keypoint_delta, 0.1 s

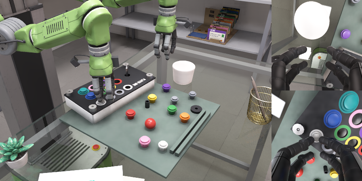R -107 469 690, 4 100 0, 1 0 100, 8, tips 19 -12 147, 18 12 147, -18 14 147, -18 -14 147. L 105 432 922, 0 100 0, -41 0 -91, 40, tips 19 28 147, 18 -28 147, -18 -28 147, -18 28 147. Base. Camera 551, -1 55 84, 100 2 0

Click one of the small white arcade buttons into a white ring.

R500500500500500508500500492t500505500i500494500m500494500r500506500 L500500500501500504498500496i500500500m500501500r500500500 B500500500
